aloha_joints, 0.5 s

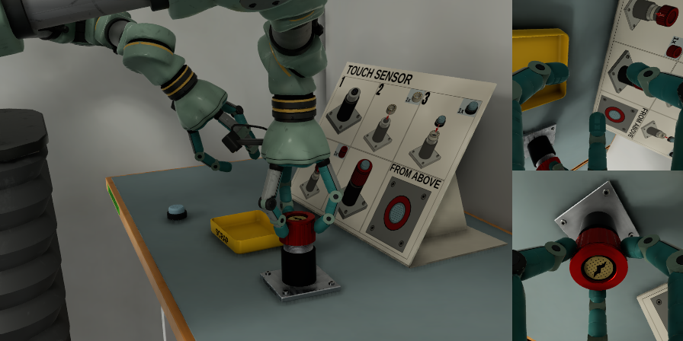R joints 103 15 -120 88 -97 75 -160, 525 -61 96, 0 0 -100, 90 44 0, 45, tips 0 -30 146, 27 16 146, -26 15 146. L joints 89 48 -101 128 -164 91 105, 533 199 143, 62 -2 -78, 58 69 44, 60, tips 0 38 146, 33 -19 147, -33 -19 147. Torso joints 411. Base. Camera 191 -865 409, 31 91 -26, 94 -34 -4
[1.558, 0.837, -1.764, 2.232, -2.856, 1.582, 1.828, 0.42, 0.000, 0.038, 0.146, 0.033, -0.019, 0.147, -0.033, -0.019, 0.147, 1.791, 0.257, -2.098, 1.542, -1.689, 1.314, -2.791, 0.32, 0.000, -0.030, 0.146, 0.027, 0.016, 0.146, -0.026, 0.015, 0.146, 0.411, 0.000, 0.000, 0.000]

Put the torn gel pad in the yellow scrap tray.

[1.579, 0.734, -1.740, 2.178, -2.755, 1.639, 1.812, 0.41, 0.000, 0.037, 0.146, 0.032, -0.019, 0.146, -0.032, -0.019, 0.146, 1.893, 0.300, -2.081, 1.601, -1.670, 1.368, -2.795, 0.21, 0.000, -0.009, 0.138, -0.002, 0.001, 0.131, 0.004, 0.001, 0.131, 0.411, 0.000, 0.000, 0.000]
